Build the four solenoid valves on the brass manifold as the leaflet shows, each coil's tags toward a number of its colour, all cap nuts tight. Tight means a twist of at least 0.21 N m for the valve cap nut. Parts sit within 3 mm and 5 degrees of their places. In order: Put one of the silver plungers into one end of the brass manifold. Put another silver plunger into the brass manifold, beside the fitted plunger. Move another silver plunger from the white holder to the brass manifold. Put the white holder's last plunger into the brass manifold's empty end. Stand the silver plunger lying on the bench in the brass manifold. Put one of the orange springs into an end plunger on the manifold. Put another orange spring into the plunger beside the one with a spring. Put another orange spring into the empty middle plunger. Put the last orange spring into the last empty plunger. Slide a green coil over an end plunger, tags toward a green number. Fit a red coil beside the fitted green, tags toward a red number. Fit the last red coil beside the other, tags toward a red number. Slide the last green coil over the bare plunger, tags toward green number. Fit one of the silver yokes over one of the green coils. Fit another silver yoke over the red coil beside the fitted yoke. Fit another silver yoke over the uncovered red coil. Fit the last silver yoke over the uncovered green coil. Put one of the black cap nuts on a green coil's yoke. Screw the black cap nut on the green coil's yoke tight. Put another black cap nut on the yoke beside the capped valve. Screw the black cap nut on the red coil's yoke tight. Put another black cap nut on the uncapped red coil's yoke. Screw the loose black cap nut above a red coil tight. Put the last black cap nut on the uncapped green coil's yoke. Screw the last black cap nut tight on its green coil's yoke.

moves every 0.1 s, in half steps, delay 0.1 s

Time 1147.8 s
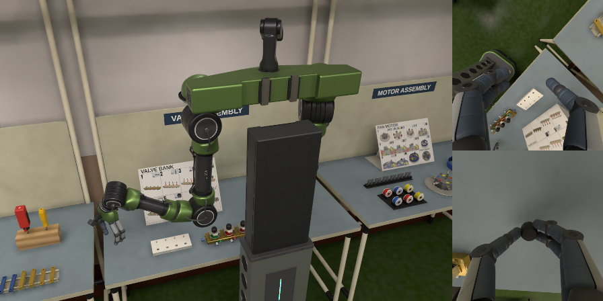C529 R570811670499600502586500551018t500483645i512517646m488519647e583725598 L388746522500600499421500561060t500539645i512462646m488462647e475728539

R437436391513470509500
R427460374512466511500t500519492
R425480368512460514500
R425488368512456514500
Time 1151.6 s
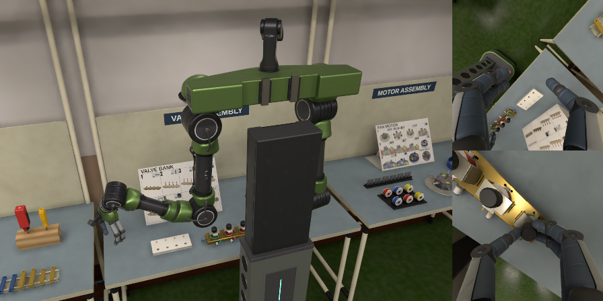C529 R536806623492599506540498591017t500483645i512516646m488518646e588727563 L388746522500600500421500561060t500539645i512462646m488462647e475728539

R501502498494500488500
hold
hold
hold
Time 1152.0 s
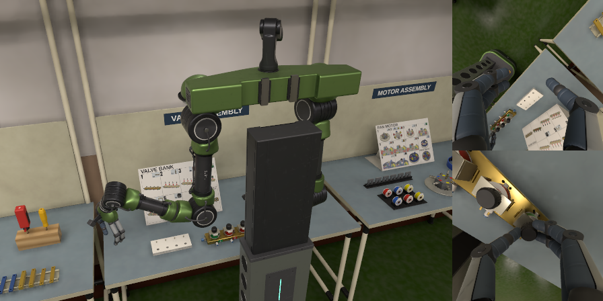C529 R536807623500600502540498592017t500482645i512516646m488518646e586728566 L388746522500600500421500561060t500539645i512462646m488462647e475728539

R501502498500522500500
R501502498500546500500
R503502500500584500500
R503502500500612500500
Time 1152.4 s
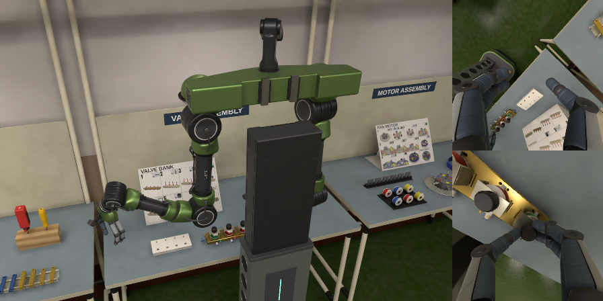C529 R536807623501600502550498586017t500482645i512516645m488518646e587728565 L388746522500600500421500561060t500539645i512462646m488462647e475728539

R503502500500630500500
R503502500500638500500
R504502501500640503500
R504502501500636503500
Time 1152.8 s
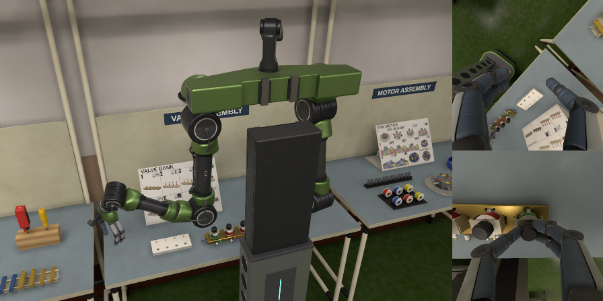C529 R536807623503600500595497531017t500482645i512516645m488518646e592726557 L388746522500600500421500561060t500539645i512462646m488462647e475728539

R504502501500622503500i500486494m500483493
R506504499502606501500
R506502499502592501500
R503500500502564501500
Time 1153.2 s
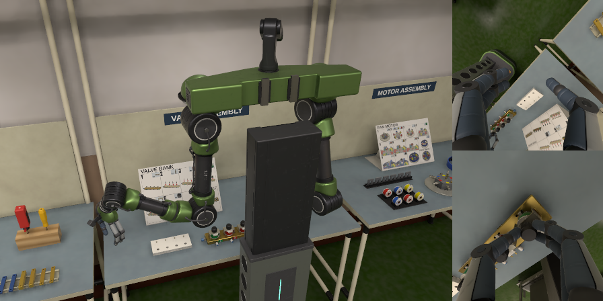C529 R536807624502600498590497457017t500482645i512516645m488518646e598724550 L388746522500600500421500561060t500539645i512462646m488462647e475728539

R503496500
R503496500502512501500
hold
hold
